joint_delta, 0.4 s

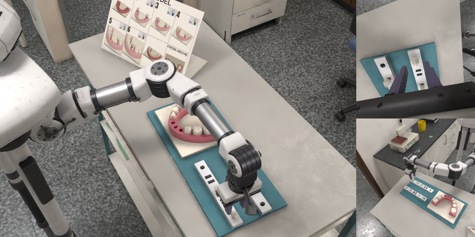R joints 22 101 91 83 79 90 3, 492 -523 88, 0 0 -100, -95 32 0, 37. Torso joints 634. Base. Camera -6 -826 1121, 45 48 -76, 72 -70 -1

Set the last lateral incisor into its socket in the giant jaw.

R501480518505518479497500
